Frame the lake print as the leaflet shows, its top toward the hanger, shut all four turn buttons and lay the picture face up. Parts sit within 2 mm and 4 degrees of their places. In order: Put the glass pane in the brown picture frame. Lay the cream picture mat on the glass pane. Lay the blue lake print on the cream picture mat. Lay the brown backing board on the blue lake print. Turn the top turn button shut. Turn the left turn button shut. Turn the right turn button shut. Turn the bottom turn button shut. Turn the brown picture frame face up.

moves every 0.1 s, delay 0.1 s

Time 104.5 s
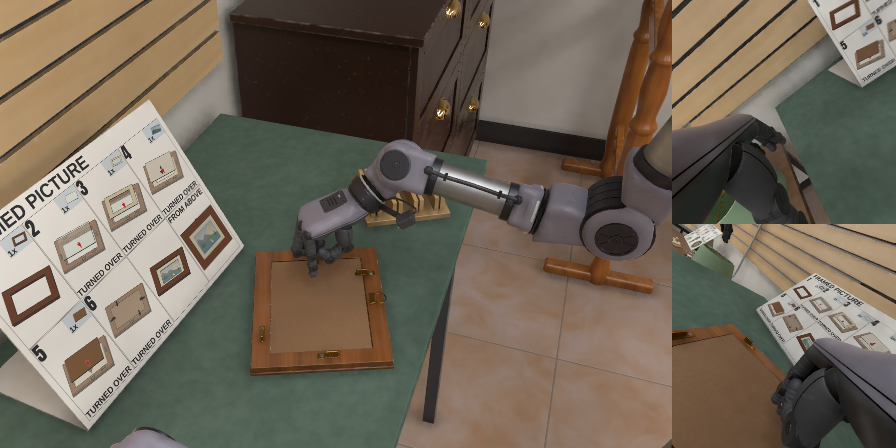C539 R487692459475597492408474470000t521544580i520547625m505543574r489540566l473538560e592649437 L432670319500600500595500467096t515512623i526395624m505394625r484394622l460398603e533637303

R504499478500494500500
R504500479500495500500
R503499479500495500500
R503500478499495499500
R504501477499495499500
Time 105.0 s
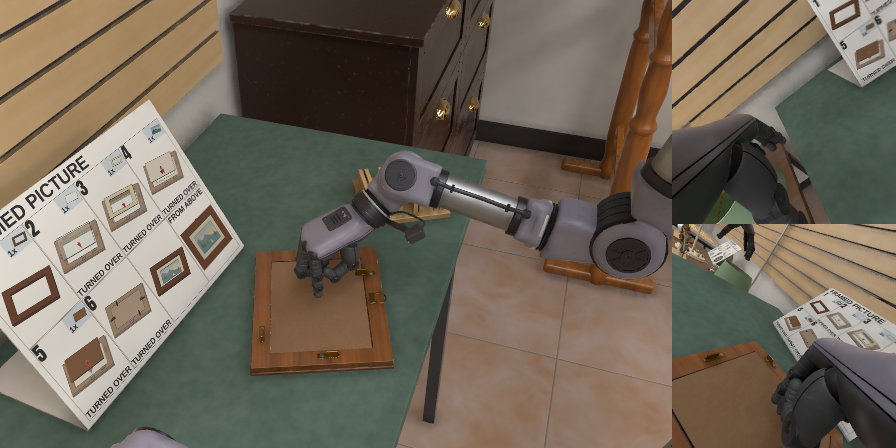C539 R489692447476597490412474461000t521544580i520547625m505543574r489540566l473538560e593649429 L432670319500600500595500467096t515512623i526395624m505394625r484394622l460398603e533637303

R505500478500495500500
R505500479500494500500
R504500479500494500500
R504499479500495500500
R503499480500496500500
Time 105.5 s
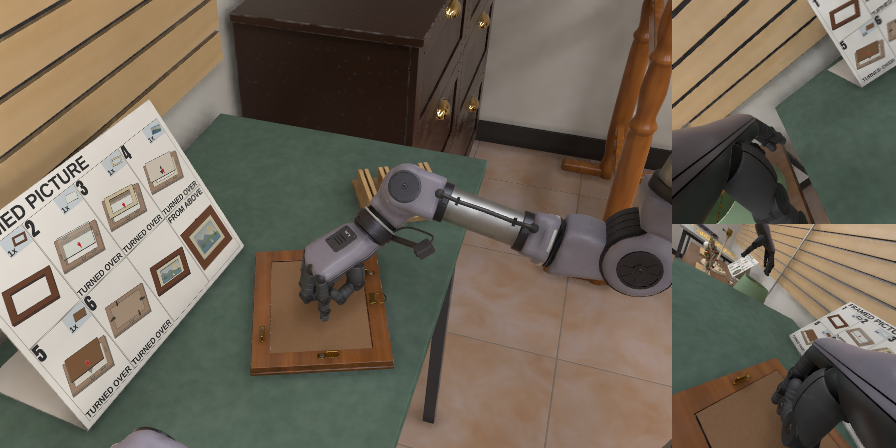C539 R492692435478597488416474452000t521544580i520547625m505543574r489540566l473538560e593649421 L432670319500600500595500467096t515512623i526395624m505394625r484394622l460398603e533637303

R502500489500497500500
R500500497
hold
hold
hold
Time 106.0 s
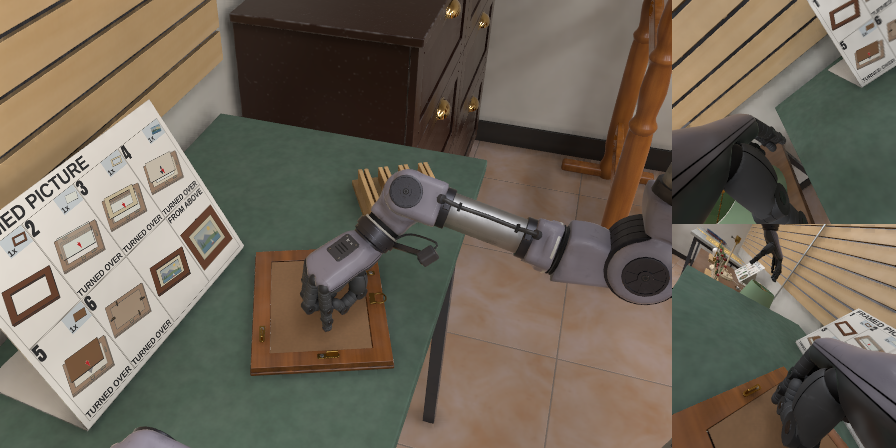C539 R492692430478597487418474449000t521544580i520547625m505543574r489540566l473538560e594649416 L432670319500600500595500467096t515512623i526395624m505394625r484394622l460398603e533637303

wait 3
R501500498499499501500
R501500496498497502500
R502500493497496503500
R503500490496495504500
R503500486495493506500
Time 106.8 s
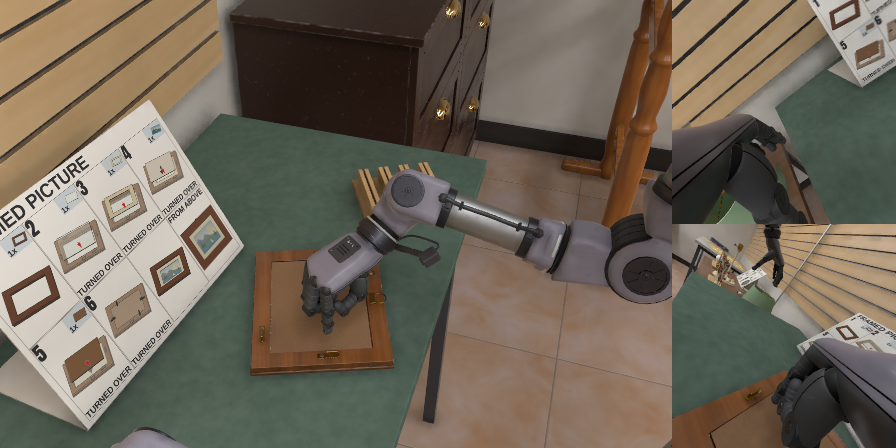C539 R493692429476596484421471447000t521544580i520547625m505543574r489540566l473538560e594649417 L432670319500600500595500467096t515512623i526395624m505394625r484394622l460398603e533637303

R503501485495492507500
R502502485494492507500
R502504486494493506500
R502506491497495504500
R502508496498497502500
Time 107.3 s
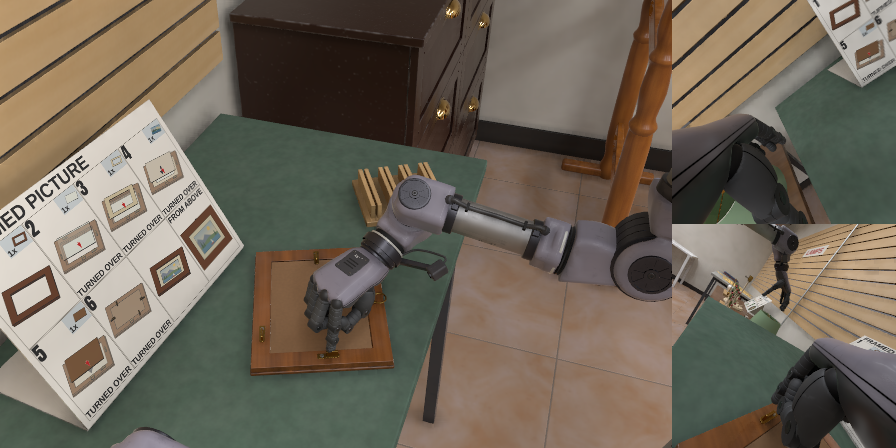C539 R494692420468590471432457440000t521544580i520547625m505543574r489540566l473538560e597650419 L432670319500600500595500467096t515512623i526395624m505394625r484394622l460398603e533637303

R501509499499499501500
R500507500
R500504500
hold
hold
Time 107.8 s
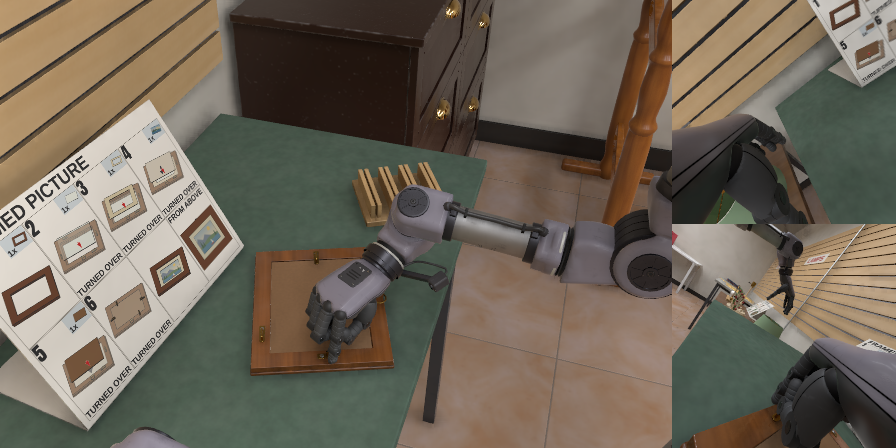C539 R494696419467589469435454439000t521544580i520547625m505543574r489540566l473538560e597650421 L432670319500600500595500467096t515512623i526395624m505394625r484394622l460398603e533637303

hold
R501501502
R502502503
R503501504
R503500505
R502500505
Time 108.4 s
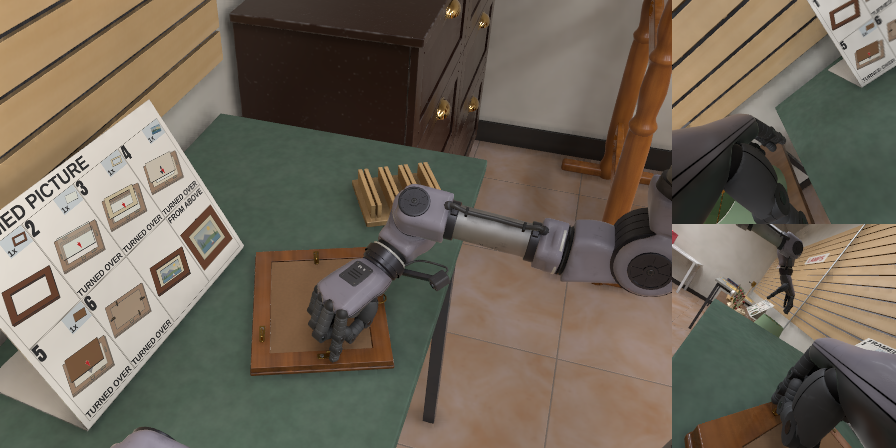C539 R495697420467589469435455439000t521544580i520547625m505543574r489540566l473538560e598650422 L432670319500600500595500467096t515512623i526395624m505394625r484394622l460398603e533637303

R501500505
R501500506
R500501506
R499500505
R498499505
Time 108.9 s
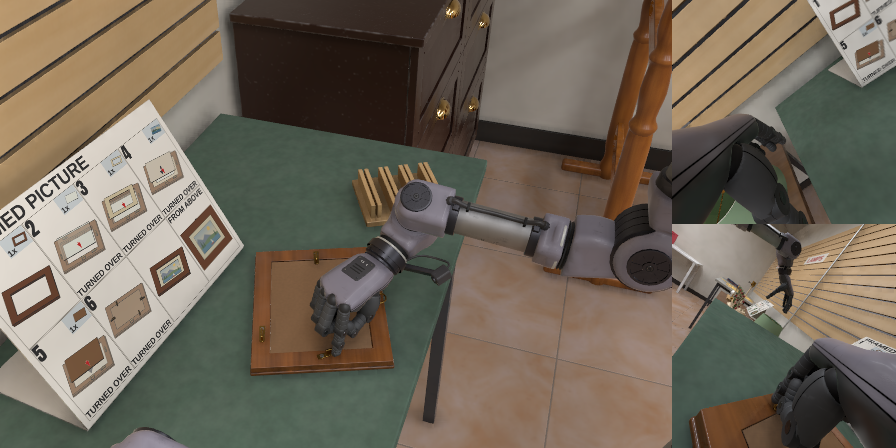C539 R496697423467589469435455439000t521544580i520548625m505543574r489540566l473538560e598651425 L432670319500600500595500467096t515512623i526395624m505394625r484394622l460398603e533637303

R498500505
R498500505
R497500505
R496500504
R496500504
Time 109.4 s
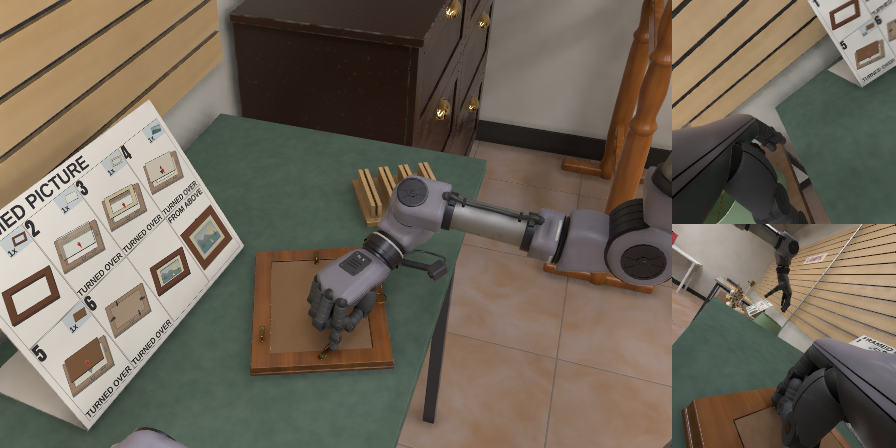C539 R495697426467589469435455439000t521544580i520547625m505543574r489540566l473538560e597650427 L432670319500600500595500467096t515512623i526395624m505394625r484394622l460398603e533637303

R496500503
R497500502i500499500
R497500501
hold
hold
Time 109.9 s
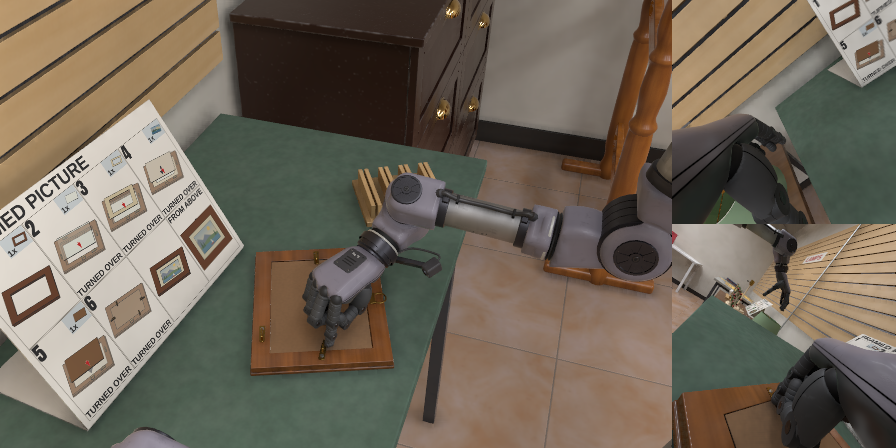C539 R493697427467589469435455439000t521544580i520546624m505543574r489540566l473538560e595650429 L432670319500600500595500467096t515512623i526395624m505394625r484394622l460398603e533637303

hold
hold
R498500500
R497500500
R497500500i500501501
hold
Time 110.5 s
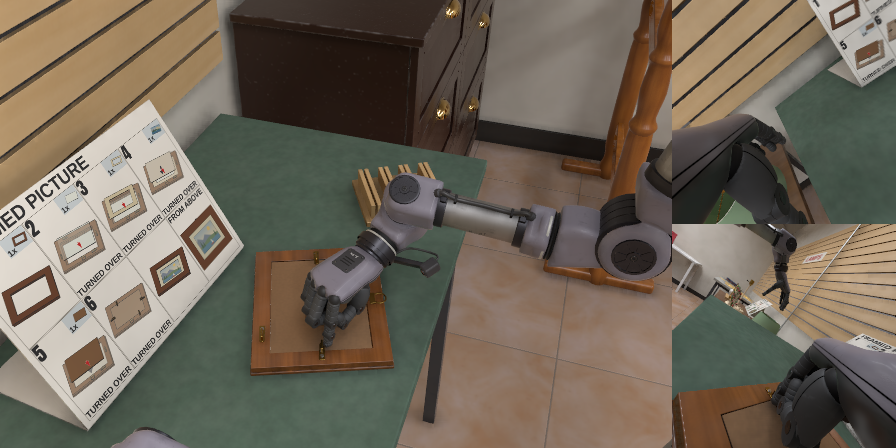C539 R492697427467589469435455439000t521544580i520545624m505543574r489540566l473538560e595650429 L432670319500600500595500467096t515512623i526395624m505394625r484394622l460398603e533637303

Ri500503501
hold
hold
R501497499i500504501
R502493499
R503491499i500504501
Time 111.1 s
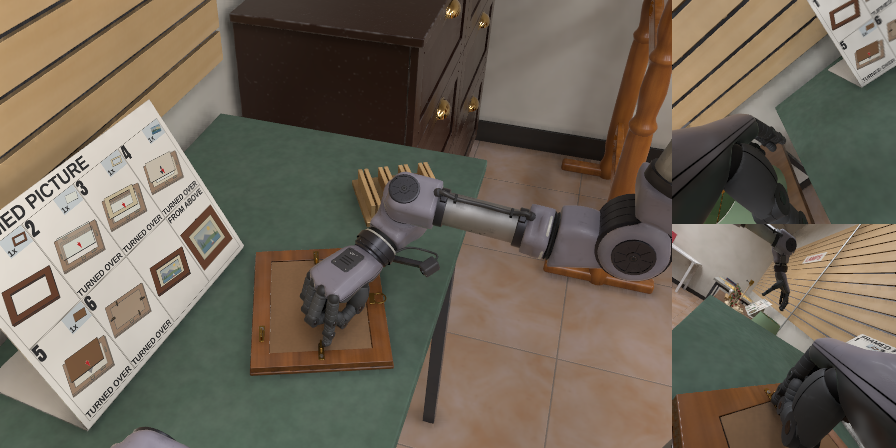C539 R492696427467589469435455439000t521544580i520546624m505543574r489540566l473538560e595650428 L432670319500600500595500467096t515512623i526395624m505394625r484394622l460398603e533637303

R502491499500501500500i500502501
R494493501501502499500
R485496503501502498500i500501500
R479498504502502498500
R477499504502503498500
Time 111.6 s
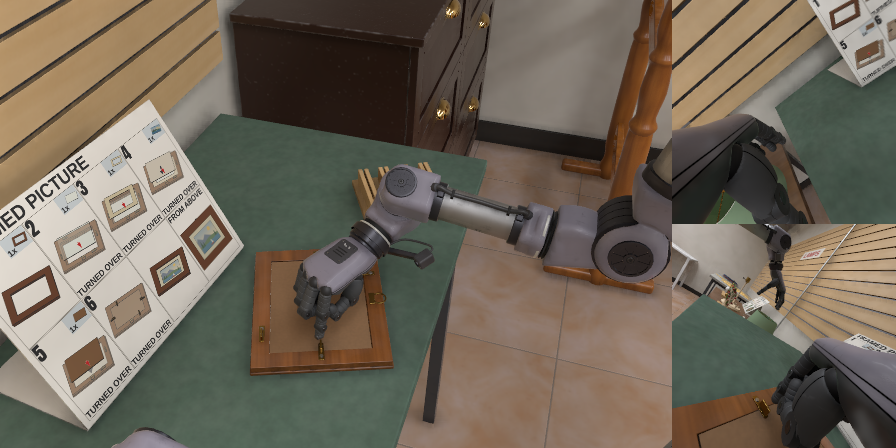C539 R488692428468590471433456440000t521544580i520547624m505543574r489540566l473538560e593650427 L432670319500600500595500467096t515512623i526395624m505394625r484394622l460398603e533637303

R477501504502503498500
R479501504502503498500
R479499505502503498500
R479499505502503498500
R479499504502503498500
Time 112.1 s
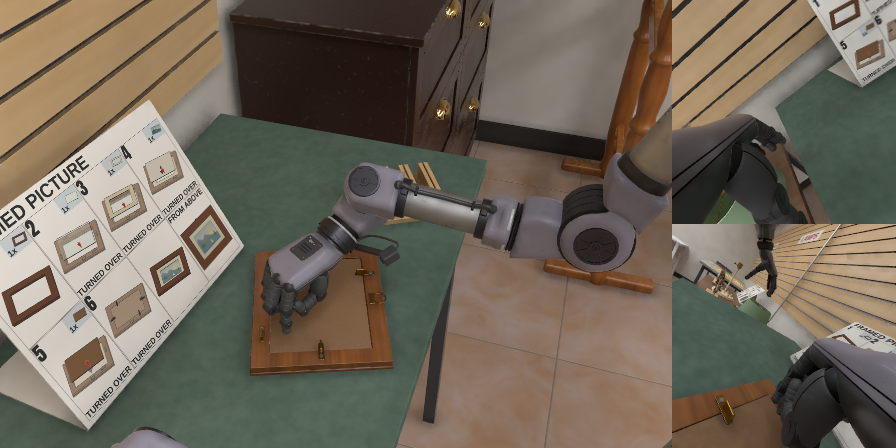C539 R476692430470592475428461443000t521544580i520548624m505543574r489540566l473538560e581645428 L432670319500600500595500467096t515512623i526395624m505394625r484394622l460398603e533637303

R479500503502503498500
R479500502502503499500
R480501502502503499500
R487505502501503499500
R494509502
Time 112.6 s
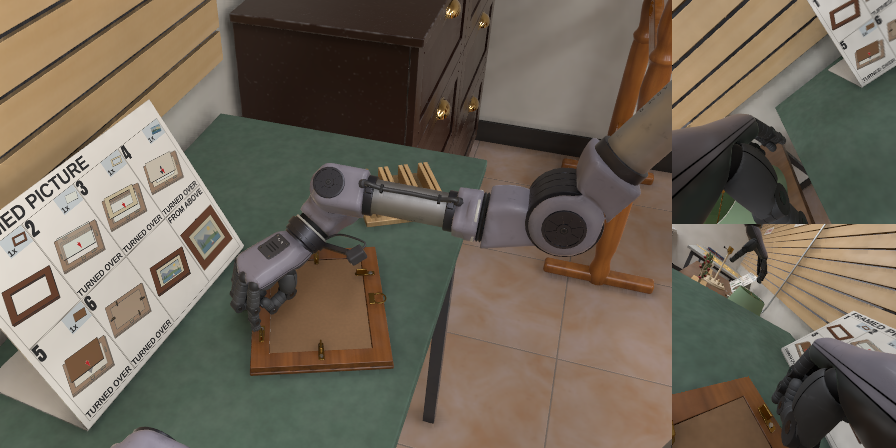C539 R465693432472594480424465446000t521544580i520548624m505543574r489540566l473538560e570640429 L431670319500600500595500467096t515512623i526395624m505394625r484394622l460398603e533637303

R499509501
R500506501501500500500
R501504500
hold
hold
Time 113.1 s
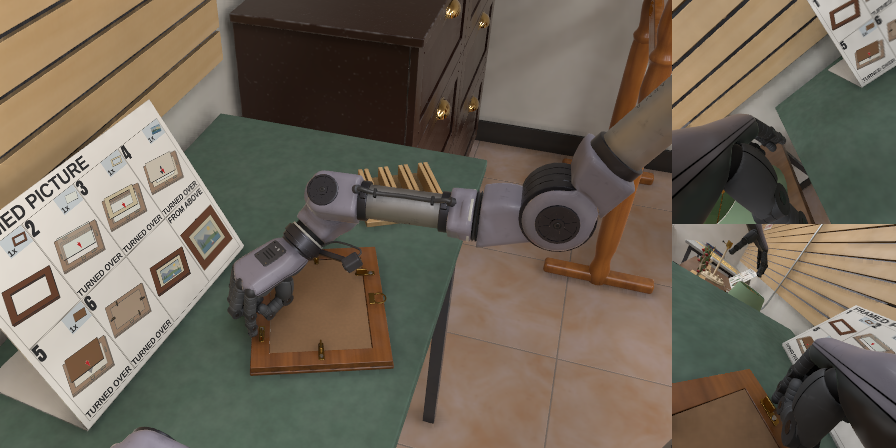C539 R465696432472594481423466446000t521544580i520548624m505543574r489540566l473538560e568638430 L432670319500600500595500467096t515512623i526395624m505394625r484394622l460398603e533637303

hold
R501501499
R503501498
R504500497
R505500498
R505500498i500503501
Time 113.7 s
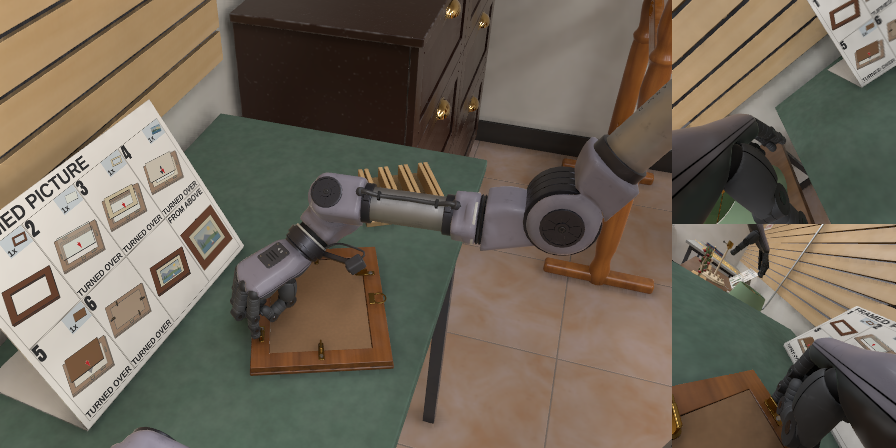C539 R466696431472594481423466446000t521544580i520548625m505543574r489540566l473538560e569639429 L432670319500600500595500467096t515512623i526395624m505394625r484394622l460398603e533637303

R506500498
R505500499i500503501
R505500501i500495499
R505500501
R506501501i499493498
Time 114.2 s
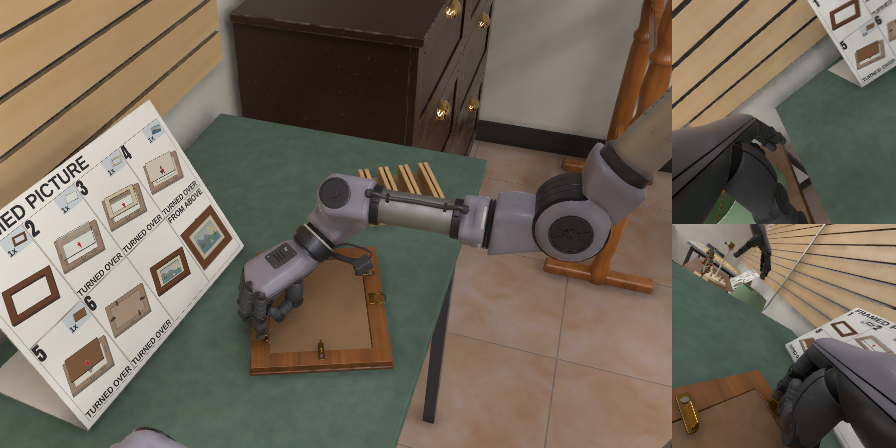C539 R469696431472594481423466446000t521544580i521550626m505543574r489540566l473538560e572641428 L431670319500600500595500467096t515512623i526395624m505394625r484394622l460398603e533637303

R505501501
R504500502
R504500503
R504500503
R504500503
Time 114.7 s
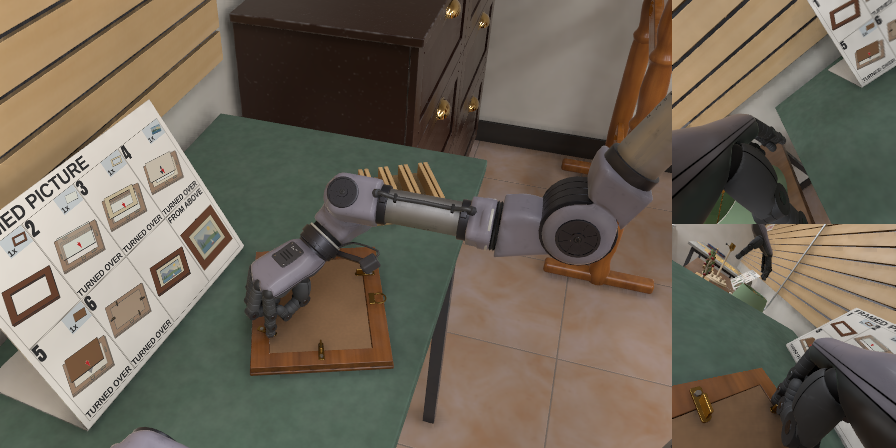C539 R471697432472594481423466446000t521544580i520546624m505543574r489540566l473538560e575642428 L432670319500600500595500467096t515512623i526395624m505394625r484394622l460398603e533637303

R503500504
R502500505
R502501505i500500499
hold
R501500501i500501500
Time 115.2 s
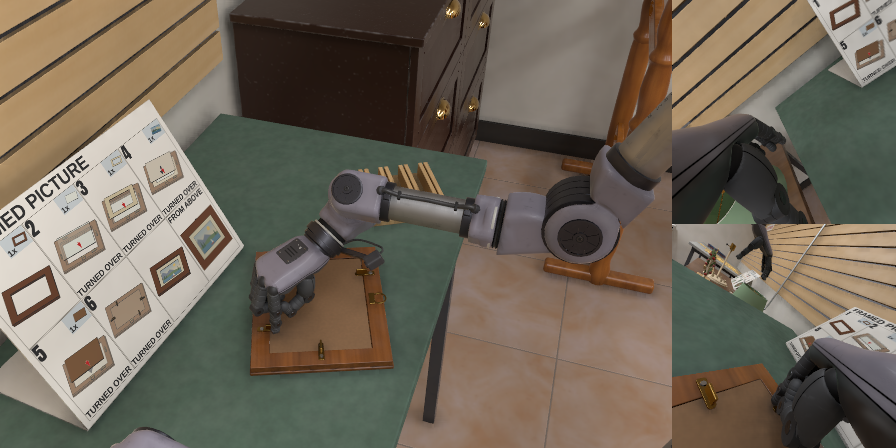C539 R473697434472594481423466446000t521544580i520545624m505543574r489540566l473538560e576643429 L432670319500600500595500467096t515512623i526395624m505394625r484394622l460398603e533637303

hold
hold
R500498500
R499495499i500502501
R498491498
R497489498
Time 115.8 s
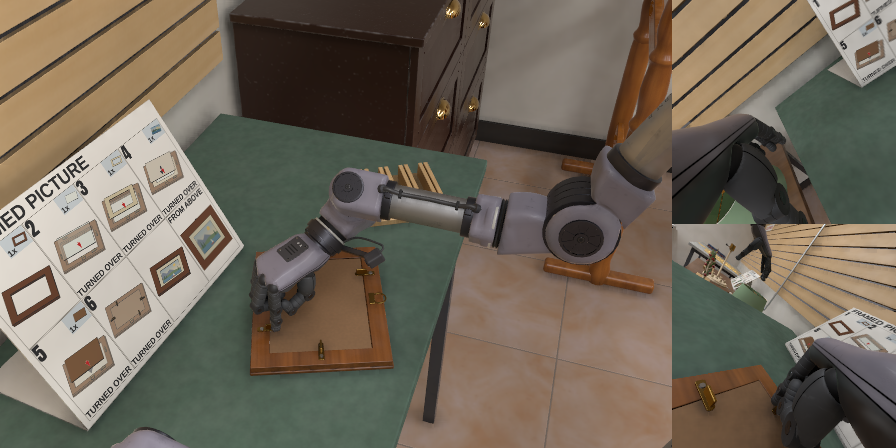C539 R472695434472594481423466446000t521544580i520546624m505543574r489540566l473538560e576643429 L432670319500600500595500467096t515512623i526395624m505394625r484394622l460398603e533637303

R494491501500501498500
R492495506501502497500
R490498511502502497500
R490500513503503496500
R489500514503503496500
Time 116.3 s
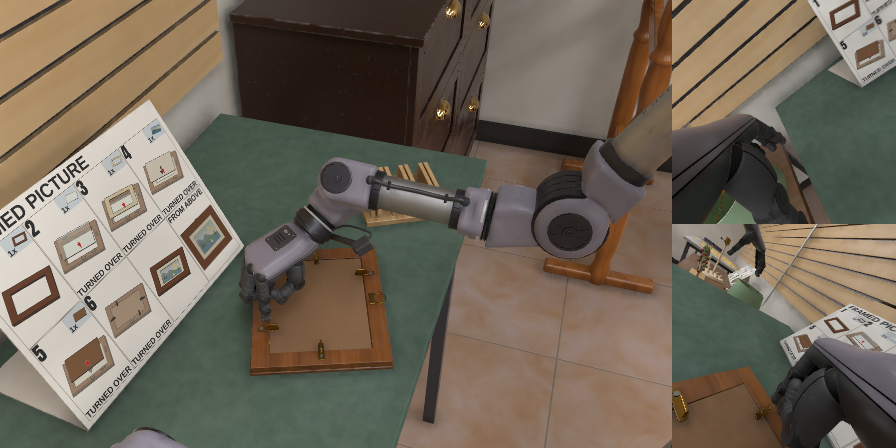C539 R469692437476596483420470448000t521544580i520547625m505543574r489540566l473538560e572641430 L432670319500600500595500467096t515512623i526395624m505394625r484394622l460398603e533637303

R488500514502503496500
R488499514503503496500
R489499514503503496500
R489500513503502497500
R490502513502502497500
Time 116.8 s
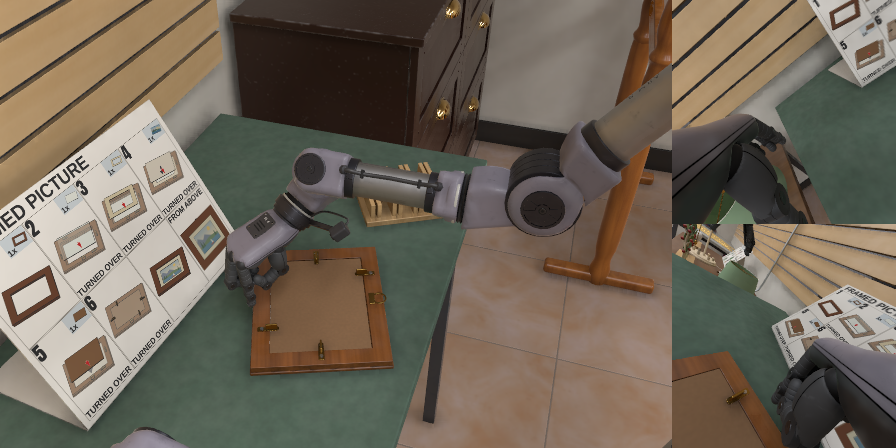C539 R462692445482598489415479451000t521544580i520547625m505543574r489540566l473538560e564635434 L432670319500600500595500467096t515512623i526395624m505394625r484394622l460398603e533637303

R492507510502502497500
R495512506
R498514503
R500512502
R500509502
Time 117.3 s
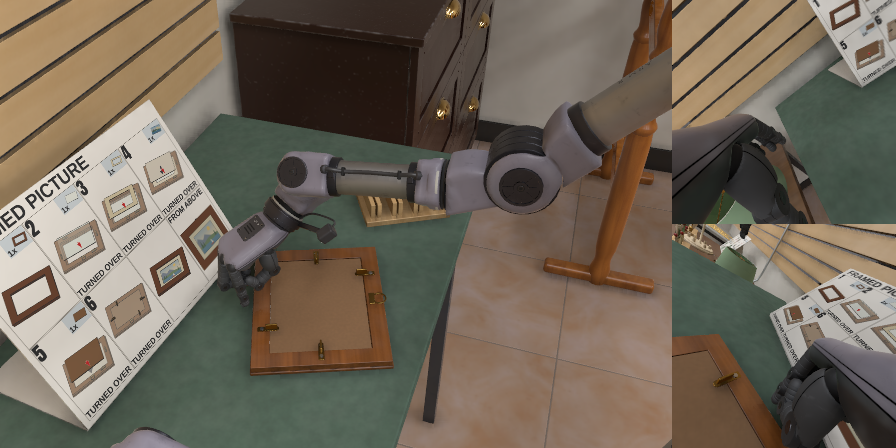C539 R459698449485599492414483452000t521544580i520547625m505543574r489540566l473538560e557629438 L432670319500600500595500467096t515512623i526395624m505394625r484394622l460398603e533637303

R500507501
hold
hold
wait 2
R502501500
R504501500
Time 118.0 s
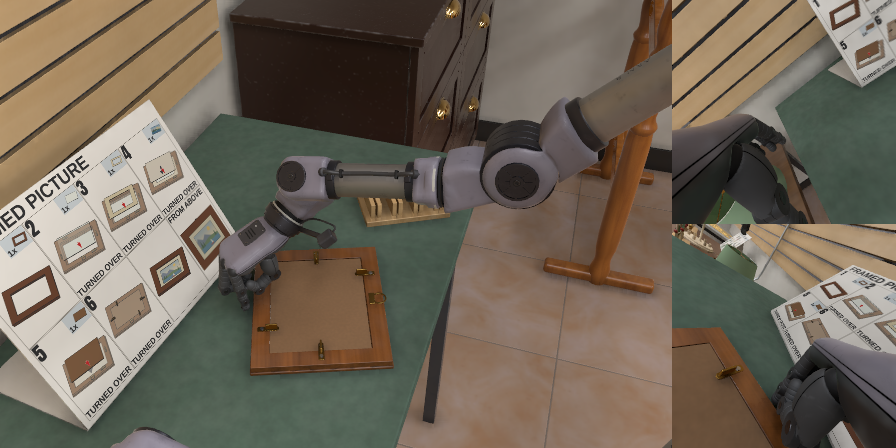C539 R459700449485599492414483452000t521544580i520547625m505543574r489540566l473538560e556628439 L432670319500600500595500467096t515512623i526395624m505394625r484394622l460398603e533637303

R506501500
R507501500
R508500500
R511501501
R512501501
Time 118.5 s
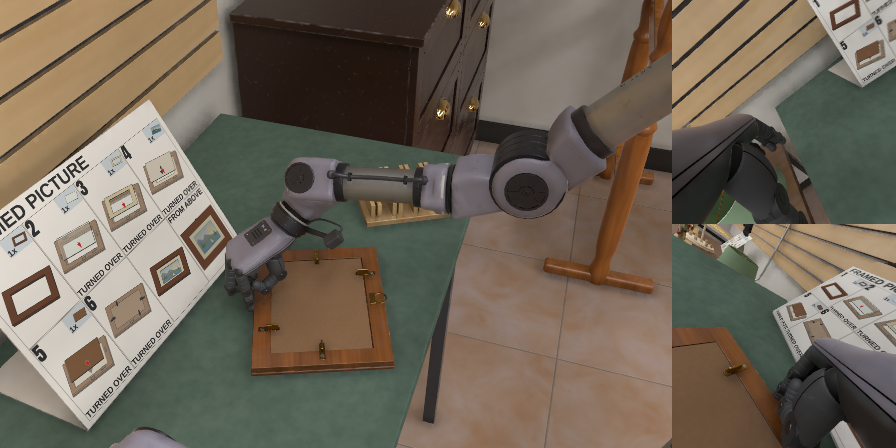C539 R462700449485599492414483452000t521544580i521549625m505543574r489540566l473538560e560632438 L431670319500600500595500467096t515512623i526395624m505394625r484394622l460398603e533637303

R512501500i500498499
R513500500i500497499
R513500501
R513501501
R512500501i500496499
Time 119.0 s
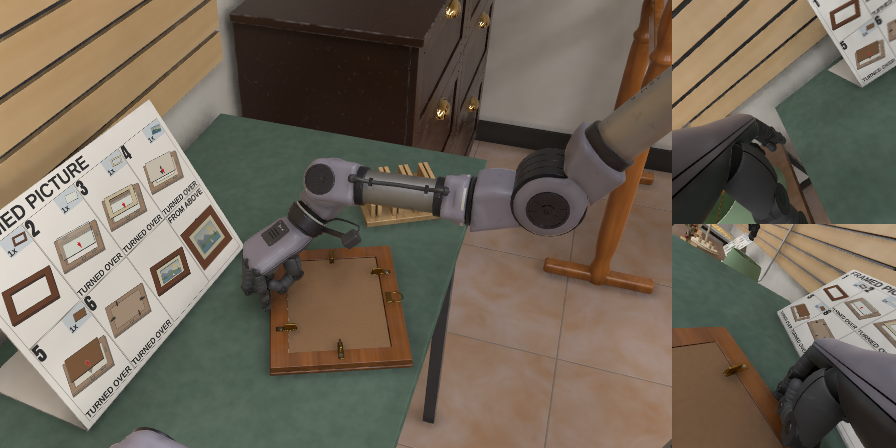C539 R469700450485599492414483452000t521544580i521549625m505543574r489540566l473538560e567638436 L432670319500600500595500467096t515512623i526395624m505394625r484394622l460398603e533637303

R512500501
R512501501
R511501501
R511500501i500497499
R511500500
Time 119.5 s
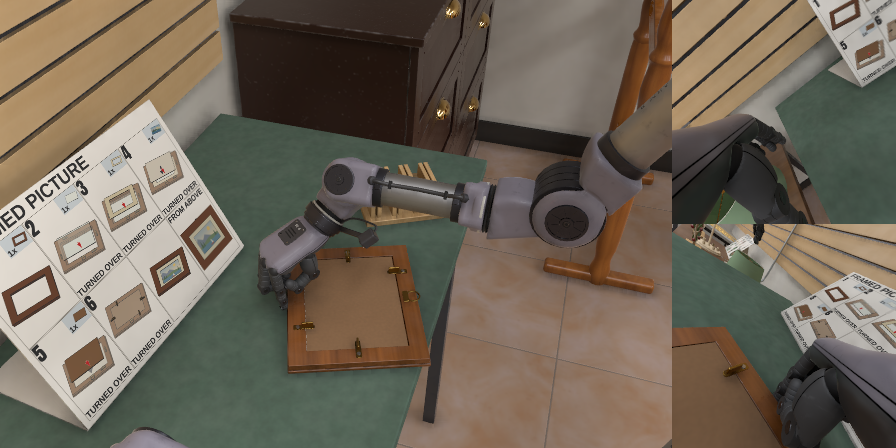C539 R475700450485599492414483452000t521544580i520547624m505543574r489540566l473538560e574642435 L432670319500600500595500467096t515512623i526395624m505394625r484394622l460398603e533637303

R510500500i500497499
R507500500
R505500501
hold
Ri500498499
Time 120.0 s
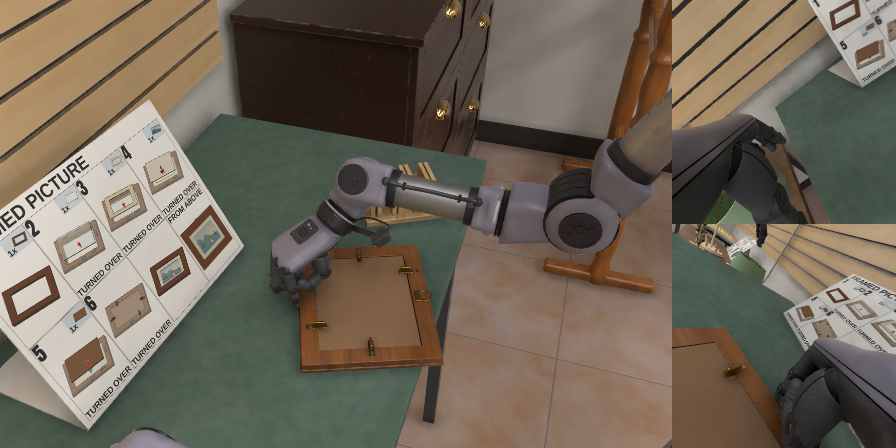C539 R480700450485599492414483452000t521544580i520547624m505543574r489540566l473538560e578644435 L431670319500600500595500467096t515512623i526395624m505394625r484394622l460398603e533637303

hold
Ri500499500
R501500500
hold
hold
R502500500i500499500
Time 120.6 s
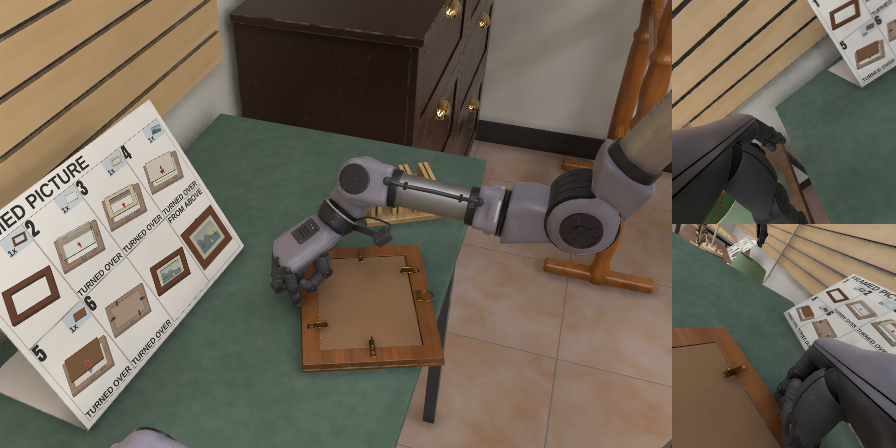C539 R480700451485599492414483452000t521544580i520547624m505543574r489540566l473538560e578644435 L432670319500600500595500467096t515512623i526395624m505394625r484394622l460398603e533637303

R503500500
R505500500
R507501501
R510501501
R511500501
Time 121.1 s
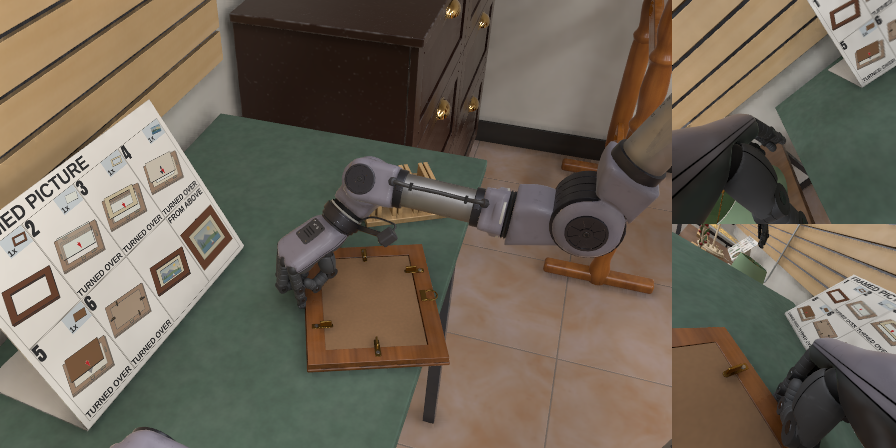C539 R482700451485599492414483452000t521544580i520547624m505543574r489540566l473538560e580645434 L431670319500600500595500467096t515512623i526395624m505394625r484394622l460398603e533637303

R512500500
R511500499
R511500499
R510500499
R510501500
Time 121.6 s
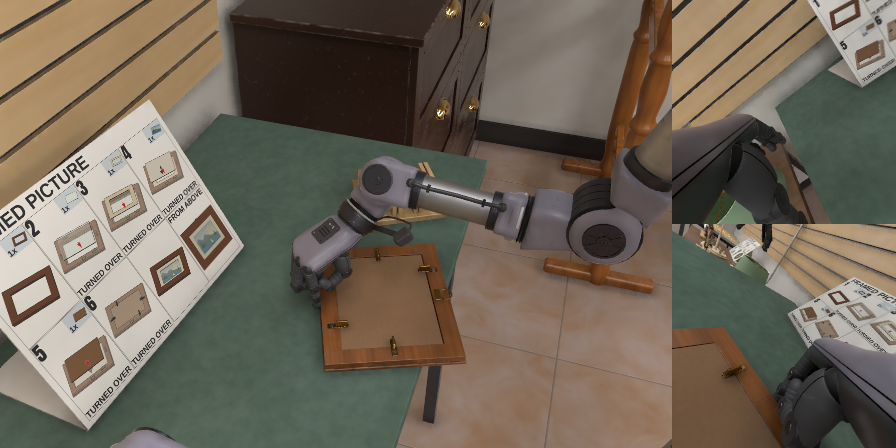C539 R488700451485599492414483452000t521544580i520547624m505543574r489540566l473538560e586647434 L431670319500600500595500467096t515512623i526395624m505394625r484394622l460398603e533637303

R511501501
R510501501
R508501501i500500499
R505501500
R504501500i500501500
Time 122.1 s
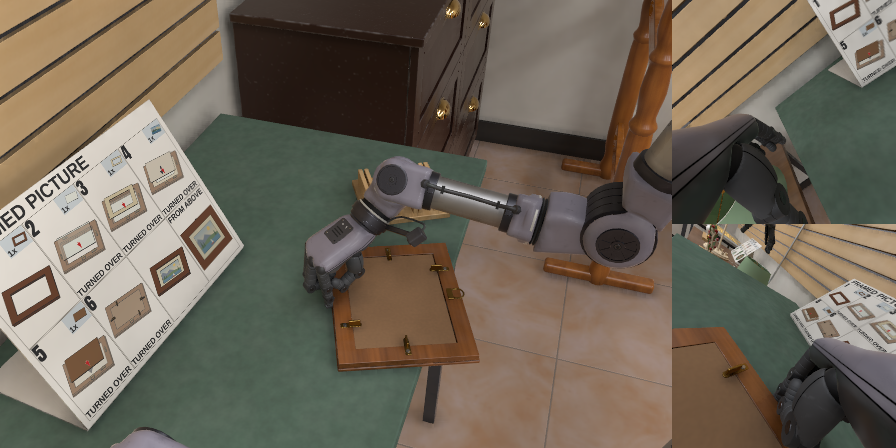C539 R493700451485598492414483452000t521544580i520546624m505543574r489540566l473538560e591649433 L431670319500600500595500467096t515512623i526395624m505394625r484394622l460398603e533637303

hold
R502501501
Ri500502501
R502500500
hold
hold
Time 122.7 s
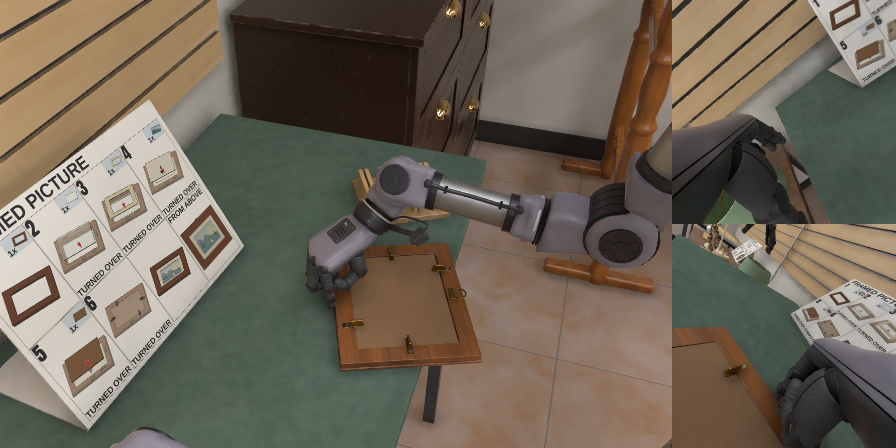C539 R494700451485599492414483452000t521544580i521549625m505543574r489540566l473538560e592649434 L432670319500600500595500467096t515512623i526395624m505394625r484394622l460398603e533637303

R499496500i500499499
R499491500i500498499
R499486500
R500483500499500501500
R504483500498500502500
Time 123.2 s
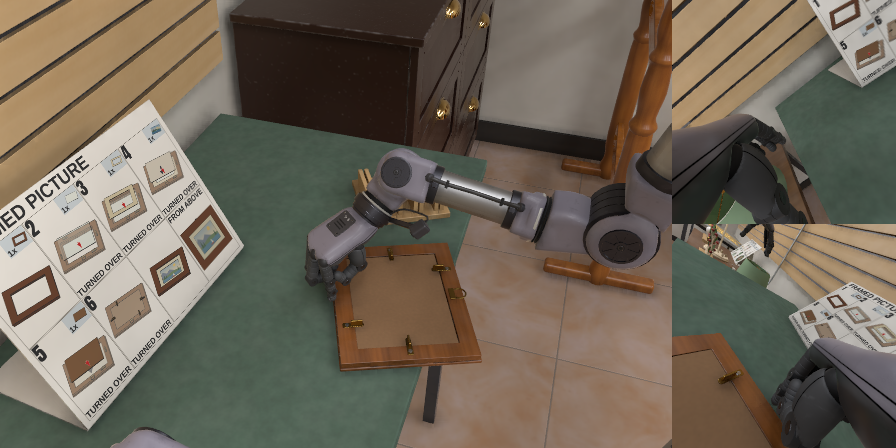C539 R494696451485598492414483452000t521544580i520545624m505543574r489540566l473538560e592649433 L432670319500600500595500467096t515512623i526395624m505394625r484394622l460398603e533637303

R510484501497500504500
R518487502495500506500
R524491502494500507500
R527493502493500508500
R527493502493501509500
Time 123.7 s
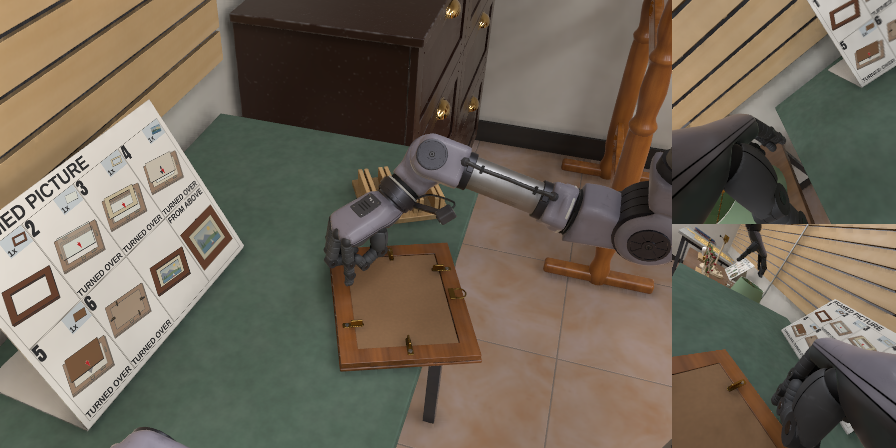C539 R502688451475595484416470454000t521544580i520545624m505543574r489540566l473538560e603651437 L432670319500600500595500467096t515512623i526395624m505394625r484394622l460398603e533637303

R525493502493501509500
R526493501493500509500
R525493501493500508500
R524492501493500508500
R522493501494500508500
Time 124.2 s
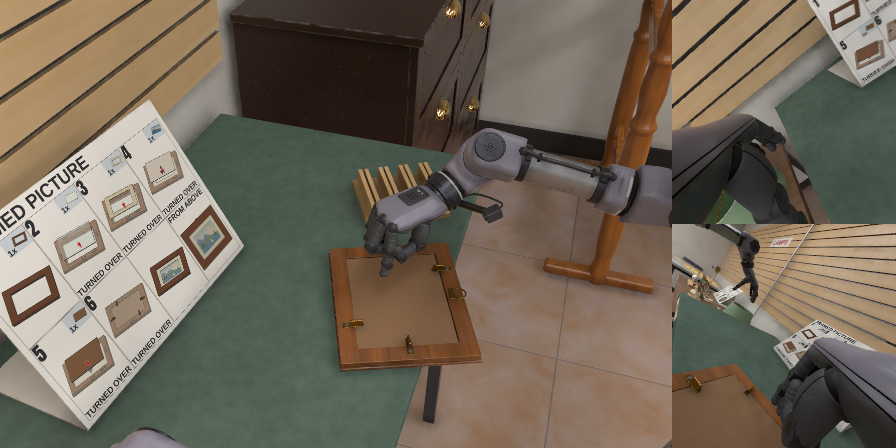C539 R516684452460588473422452460000t521544580i520545624m505543574r489540566l473538560e626649447 L432670319500600500595500467096t515512623i526395624m505394625r484394622l460398603e533637303

R519494502495500506500
R514496502496500504500
R510497501497500503500
R506499500498500502500
hold
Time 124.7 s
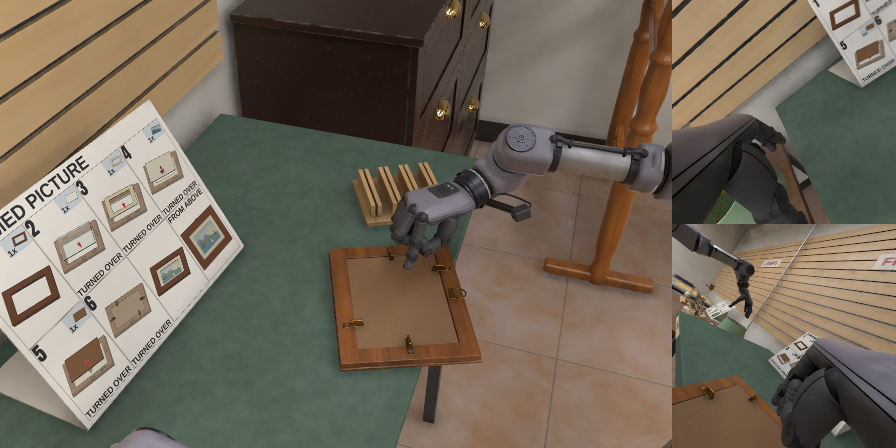C539 R524681452452581467427442464000t521544580i520545624m505543574r489540566l473538560e640643457 L432670319500600500595500467096t515512623i526395624m505394625r484394622l460398603e533637303

hold
hold
Rt500500502i500505501
Rt499499517i502519505m500501511r500499505l500499501
Rt496482538i504540505m500512532r500501524l501498514
Rt495454540i505549501m500540546r499527549l499510538
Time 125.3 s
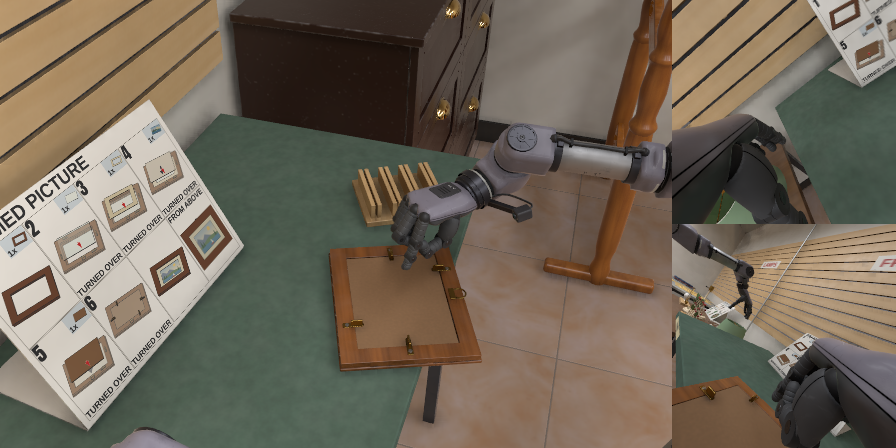C539 R524681452452581466427442464000t521544592i521556627m505543582r489539570l473537561e640643457 L432670319500600500595500467096t515512623i526395624m505394625r484394622l460398603e533637303

Rt496450524i504541496m500559536r496554548l492543546
Rt498463505m500541517r495562526l487563526
Ri501510497m500522501r497533506l490547505
Rt499494498m500510499r499516498l495523494
Rr499507499l498509496
